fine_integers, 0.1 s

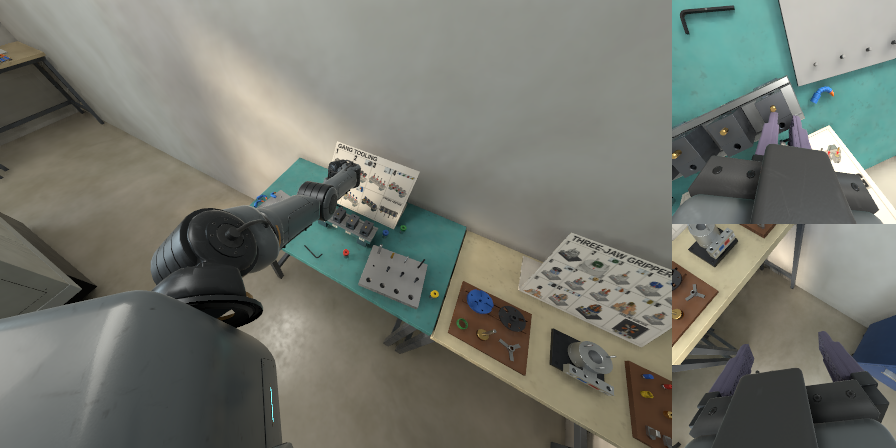R 531 -294 1104, 61 -11 -79, -4 -99 11, 94. L 303 742 982, -24 5 -97, -18 98 9, 19. Base. Head 76 56. Camera 177 69 1800, 14 55 -83, 97 -24 0
53060,-29377,110413,28609,-64,9724,9400,30281,74248,98216,2738,-28891,-1054,1857,0,0,0,13270,9715

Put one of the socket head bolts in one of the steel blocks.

53134,-29418,110478,28603,-62,9733,9400,30605,74281,97807,2763,-28997,-1135,0,-1,6,4,13261,9715
